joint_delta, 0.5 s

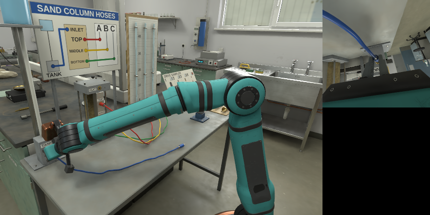R joints -41 12 100 -53 38 76, 759 461 898, 77 1 -64, 0 100 1, 14. Base. Camera 26 725 1371, 57 -74 -36, -78 -62 4

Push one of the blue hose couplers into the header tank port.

R501502496501504501486 B500500500
